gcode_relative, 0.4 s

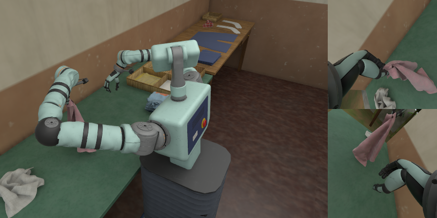R 511 -137 280, 0 0 -100, 53 85 0, 29, tips 13 19 105, 17 60 106, 3 60 105. L 538 163 368, 1 0 -100, -98 20 -1, 0, tips 12 -34 105, 18 -43 106, 4 -39 105. Base. Camera -288 751 1016, 37 -71 -60, -88 -48 2

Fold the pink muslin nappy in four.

T1 G91 G1 X2.3 Y-1.6 Z-1.9 A0.1 B0.2 C0.0 S28.8
T2 G91 G1 X2.9 Y-1.6 Z-1.3 A0.1 B0.4 C0.0 S0.0
M100 (base) -16.3 4.8 0.0
